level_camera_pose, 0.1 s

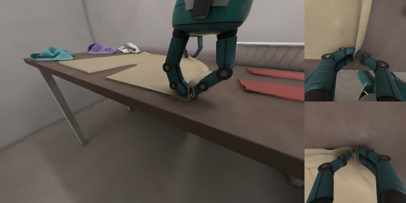R 206 79 602, 1 100 4, 84 2 -54, 17, tips 0 -18 145, 12 15 147, -12 17 147. L 71 81 175, 0 100 0, 84 0 -54, 1, tips 0 9 143, 12 -9 144, -12 -9 144. Base. Head -22 32. Camera 97, 0 53 85, 100 0 0
R552520401501600504584502446017t500500500i500500500m500500500 L518520294500600500584500446001t500500500i500500500m500500500 B500500500 E500500

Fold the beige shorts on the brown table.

R551521401502600504584501446008t500504500i500494500m500494499 L518521294500600500584500446000t500483490i500512495m500512495 E501500
